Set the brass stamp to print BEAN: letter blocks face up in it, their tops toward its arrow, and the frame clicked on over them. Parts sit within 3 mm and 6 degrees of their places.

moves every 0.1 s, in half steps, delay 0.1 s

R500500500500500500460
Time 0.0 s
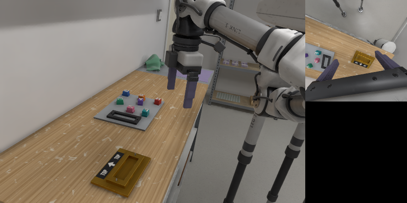C525 R525561390500600500527500404110e582529325

R498500502500500500460
R497502508500498500460
R494504517500496500460
R489508529500494500463
R484512540500492500500
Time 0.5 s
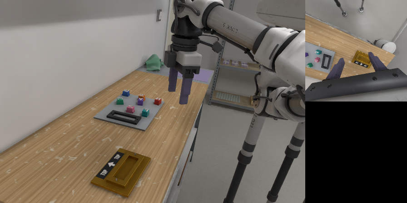C525 R524562393500600500529500404070e580528326

R479514552500490500500
R474518563500486500500e441486528
R469520574500484500500e423498532
R466522580500482500500e418498541
R464520582500482500500e412506545
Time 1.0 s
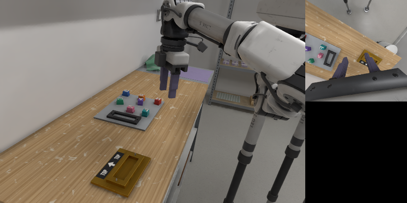C525 R517567409501600499541499409050e564525334

R465520584500482502500e413510549
R465524584502484502500e409526552
R465526584502484502500e417522557
R467524586500482500500e428506564
R469520586500482500500e441494567
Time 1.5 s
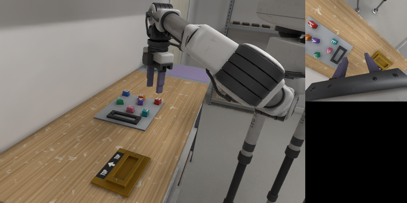C525 R508572430500600499554499416050e543528348

R468520584500482502500e437512567
R466522582502482502500e437526567
R465524584502482500500
R465524586500482500500
R465522584500484502500
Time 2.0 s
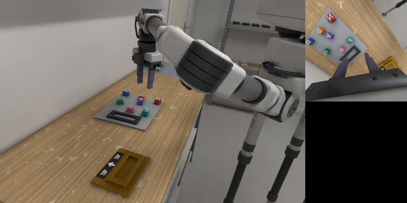C525 R500578452501600499567499426050e528531367

R464522582500484502500
R464522580502482502500
R465522584502482502500
R466524584500482500500
R466524584500484500500
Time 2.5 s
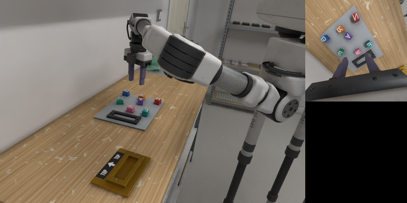C525 R491584472501600499577499437050e520532387

R465522584500484502500
R465520584502482502500
R466522584502482502500
R470522578500484502500
R473520567500486502500
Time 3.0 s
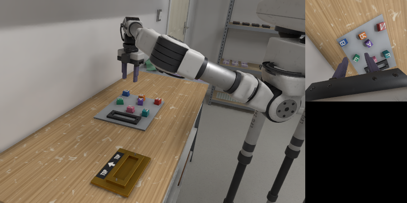C525 R483589493500600499586499449050e516537409

R476514555500488500500
R480512544502490500500
R485510534
R490506521500496502500
R495502513
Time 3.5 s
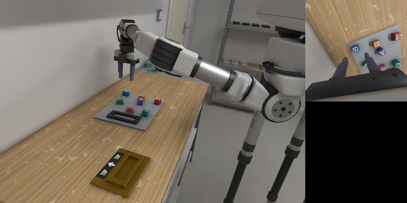C525 R479592504500600499589499455050e517540422

hold
hold
hold
R500504500500498500492
R500510500500496500500
R502520500500494500500
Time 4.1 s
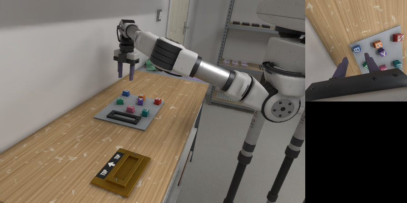C525 R478593504500600499590500457050e517540423

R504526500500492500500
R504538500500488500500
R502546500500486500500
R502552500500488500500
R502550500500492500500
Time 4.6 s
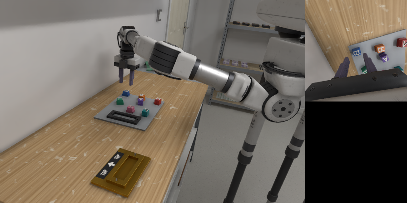C525 R479601504500600499594500465042e515544422

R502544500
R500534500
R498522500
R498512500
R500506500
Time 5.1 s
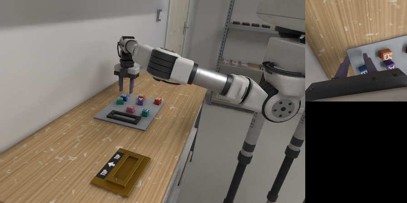C525 R479610504500600499594500467042e515548421

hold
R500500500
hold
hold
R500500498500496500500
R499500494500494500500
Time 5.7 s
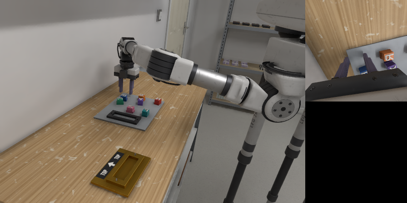C525 R479611504500600499595500468042e515548421

R499500486500488500500
R498500478500482500500
R497500470500476500500
R496502464500474500500
R496502460500482500500
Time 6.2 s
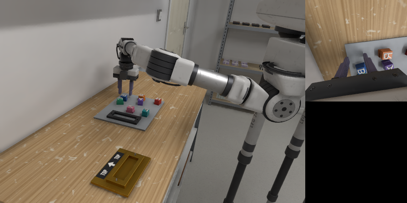C525 R479611498500600499599500483042e514547415

R498504458500492500500
R498502464
R499500472
R500498482
R501500488
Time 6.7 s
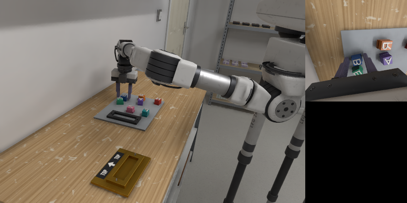C525 R478611490500600499599500487042e514546407

R499500494
hold
hold
R500500500500500500494
hold
hold
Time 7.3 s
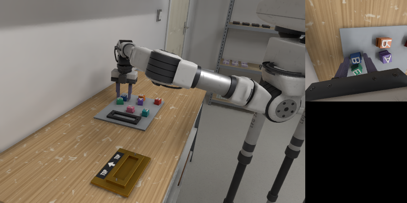C525 R478611490500600499599500487040e514546407

R500500500500500500494
R500500500500500500494
R500500500500500500494
R500500500500500500494
R500500500500500500494
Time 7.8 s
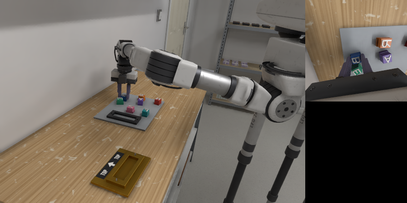C525 R478611490500600499599500487026e514546407

R500500500500500500494
hold
R500500500500500500494
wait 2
R500494500
R500488500
R500474500
R500462500
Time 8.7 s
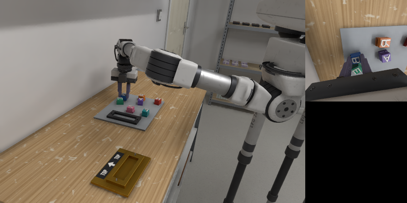C525 R478609490500600499599500487025e514545407

R502446498
R503438492
R505438469
R510448443500502500500
R512470418500504500500
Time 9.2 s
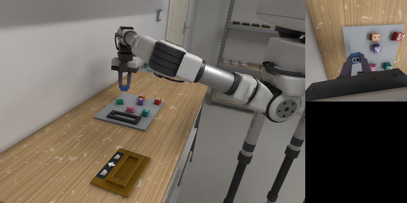C525 R479595484500600500599500486025e516537401

R513490408500506498500
R512502406500506498500
R514504404500508498500
R516504402500508500500
R516504400500508498500
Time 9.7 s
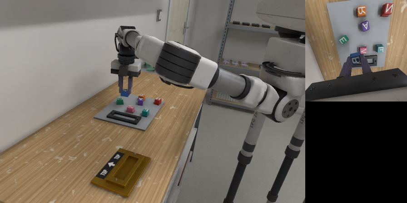C525 R483594460500600500598500480025e521535378

R516504400498506498500
R516504402498506498500e542494417
R516504402500506500500e546494421
R514502404500508500500
R514504402500508500500
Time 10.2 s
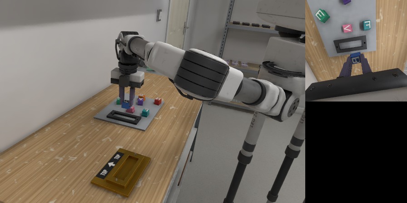C525 R487595436500600500597500475025e532535357

R516504402500506498500
R516506400500506498500
R516504402500506500500
R516504406498508500500
R517506408498508500500
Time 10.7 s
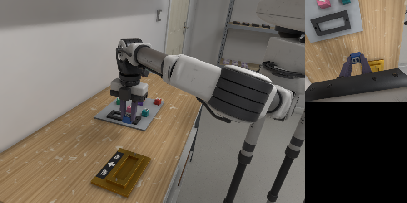C525 R490596411500600500595500469025e547537340

R517506408
R515506408500506500500
R515504416
R515502428
R512500442
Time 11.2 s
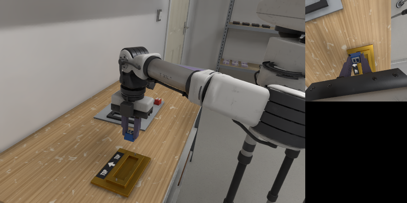C525 R494597390500600500594500465025e562540329

R509500453
R505500467
R502500480
R501500490
hold
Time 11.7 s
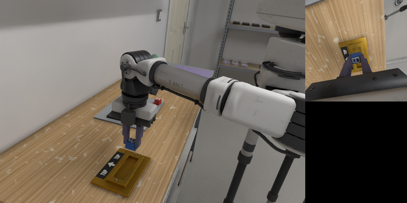C525 R496597382500600500594500465025e567541326

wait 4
R500502500
R500508500
R500516500
R500522502
R502526502
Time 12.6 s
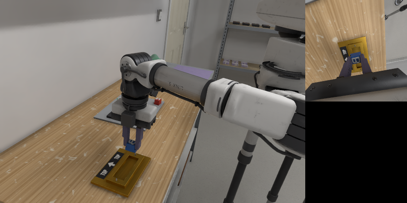C525 R496599382500600500594500465025e567541326

R502526502500502498500
R502526500
R500524502
R500520502
R500514500
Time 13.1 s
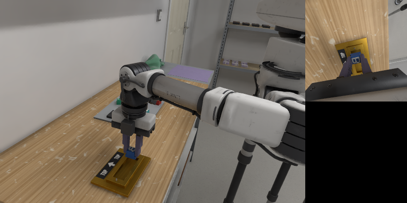C525 R496606383501600499593499464025e566544326

R500508500
hold
hold
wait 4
R498502500
R500504500
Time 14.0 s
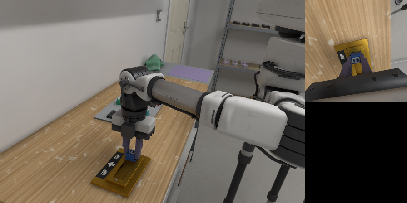C525 R496607383501600499593499464025e565545325

R500506500
R500508500
R500508500
R500510500
R500514502
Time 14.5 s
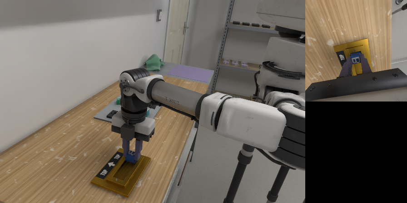C525 R496609383501600499593499464025e565546325

R500514502
R500508502
hold
hold
R500502502
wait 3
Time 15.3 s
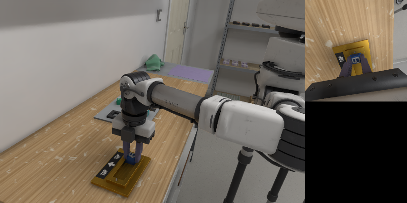C525 R496611383501600499593499464025e565547325

hold
R498502500502500500517
hold
hold
hold
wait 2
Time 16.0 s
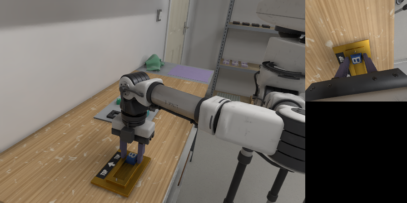C525 R496611383501600500593499464042e565547325

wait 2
R502496500
R502490500
R500478500
R500466500
R500452502
R497444508
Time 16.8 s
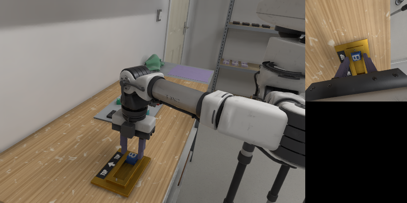C525 R496604383501600500593499464042e566544326

R492450535500496500500
R487464564500490500500
R481482584500486500500
R479492591500484500500
R479498593500484500500
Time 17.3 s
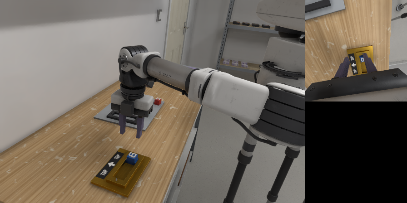C525 R493596396501600500596499471042e559539331

R479498591500484500500
R479498591500484500500
R481500592500482500500
R482500594500482502500
R481498592500484502500
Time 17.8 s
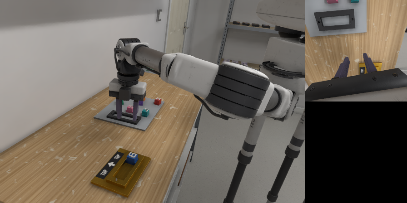C525 R488596421501600500599499487042e540535348

R481498590500484502500
R481500588502484500500
R479500591502484500500
R479498593500484500500e451512573
R480496595500484502500e452524575
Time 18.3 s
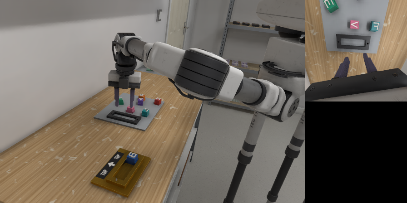C525 R483596444501600500600499501042e527535365

R479498593500484502500e456522579
R479500591500484502500
R481502590500484500500
R483502590502484500500
R483502586502484500500
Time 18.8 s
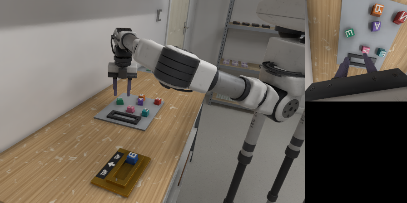C525 R478596467501600500599499515042e518538386

R482508576500490502500
R484516562
R490526537
R496532517
R498528502
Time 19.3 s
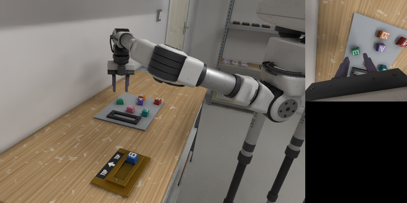C525 R475600480500600500598500519042e515541399

R500518500
R500508500
hold
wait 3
R500504500500498500500
R500510500
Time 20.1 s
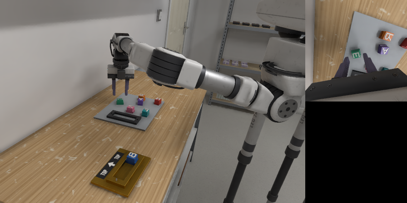C525 R475603480500600500598500519042e515543399

R502520500
R502526500
R500530498
R500530498
R500524498
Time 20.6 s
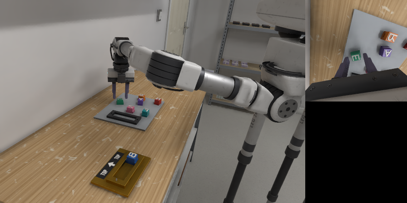C525 R475609480500600500598500520042e514545398

R500516500
hold
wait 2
R500500500500500500494
hold
hold
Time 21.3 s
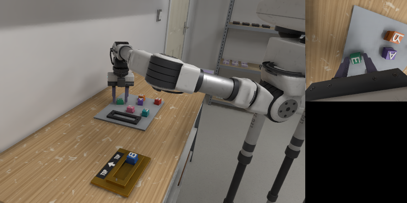C525 R475611480500600500598500520042e514546398

hold
R500500500500500500494
hold
R500500500500500500494
hold
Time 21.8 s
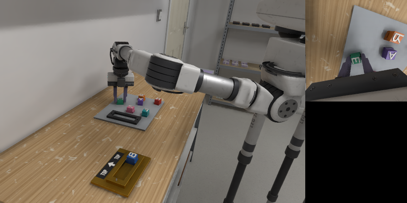C525 R475611480500600500598500520026e514546398

R500500500500500500494
hold
R500500500500500500494
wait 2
R500494500
R500488500
R500476500
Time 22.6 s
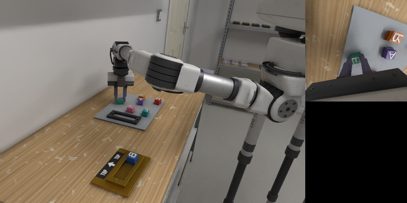C525 R475610480500600500598500520025e514546398

R502464500
R500450500
R499440494
R503438474500504500500
R509444447500508500500
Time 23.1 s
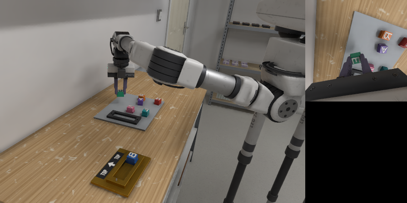C525 R475598478500600500598500519025e516540397

R512466424500512500500
R515484414500514498500
R517496408500514498500
R518498406500516498500
R520500405500516500500
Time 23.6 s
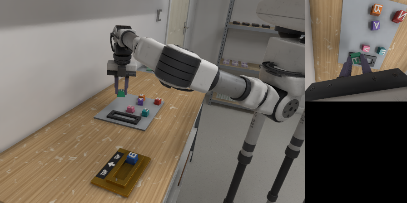C525 R479593457500600501600500508025e521537376

R521500407500516500500
R517502408498516500500
R515500408498516498500
R517500408500516498500
R519500408500516498500
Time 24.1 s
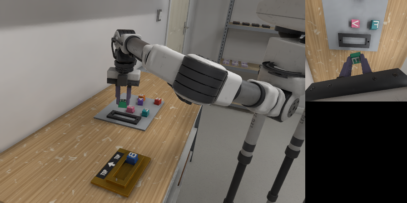C525 R483593434500600500600500493025e531537357

R519500408500516500500
R517500410498516500500
R517500412500516500500
R519500412500516498500
R517498410500514498500
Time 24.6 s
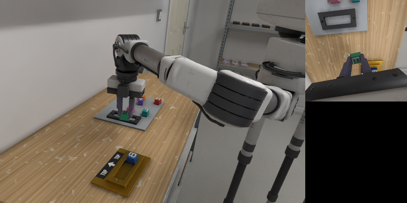C525 R488593411500600501598500479025e545540340

R515496410500516500500
R513498410500516500500
R513500408498516500500
R513500408498514500500
R515504410498510500500
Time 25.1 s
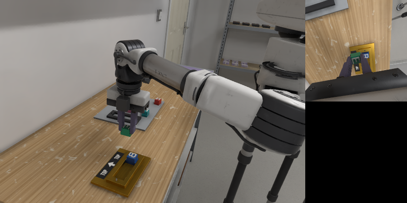C525 R491593391500600500595500468025e557542331

R514518424500506500500
R510532445
R505540471
R501540488
R502532498
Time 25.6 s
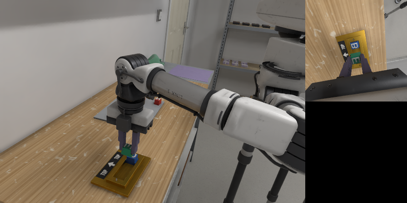C525 R494600377500600500593500464025e567548324

R500520500
R500508500
hold
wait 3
R500502500
R502504500
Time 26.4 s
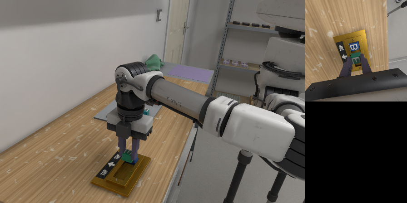C525 R494603376500600500593500464025e567549324

R502510502
R500514502
R500518502
R500516502
R500512502
